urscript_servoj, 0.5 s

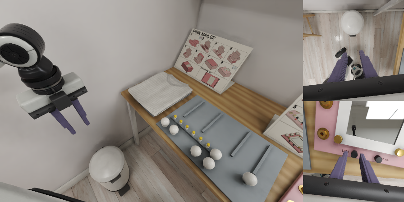R joints 31 115 -76 128 -98 44 61, 198 -479 62, 0 0 -100, -67 -75 0, 35. L joints 102 77 -93 133 98 -95 -64, 319 303 224, 0 0 -100, 86 -51 0, 36. Torso joints 375. Base. Camera 148 19 584, 67 16 -73, 23 -97 0
servoj([0.5407, 2.0067, -1.3273, 2.2312, -1.7137, 0.7628, 1.0690]) # right
rq_move(186) # right
servoj([1.7772, 1.3495, -1.6206, 2.3228, 1.7074, -1.6506, -1.1228]) # left
rq_move(184) # left
set_torso([0.375])
set_base([0.000, 0.000, 0.0000])

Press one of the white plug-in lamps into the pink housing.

servoj([0.5485, 1.9198, -1.1279, 2.3140, -1.7238, 0.9629, 1.0020]) # right
rq_move(180) # right
